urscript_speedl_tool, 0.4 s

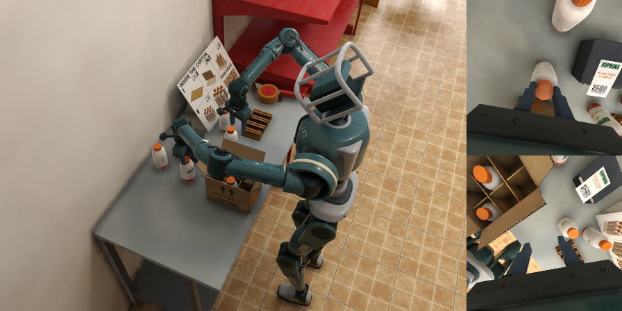R 6 1311 1219, 0 100 -1, -72 0 70, 53. L -223 1430 1137, 0 100 0, 39 0 92, 33. Base. Camera 2432, -1 78 63, 100 1 0

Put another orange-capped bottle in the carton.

speedl(in_tool([-0.074, 0.159, 0.059, 0.00, 0.00, 0.60]), a=5) # right
rq_move(133) # right
speedl(in_tool([0.000, 0.000, 0.000, 0.00, 0.00, 0.00]), a=5) # left
rq_move(201) # left
set_base([0.000, 0.000, 0.000])
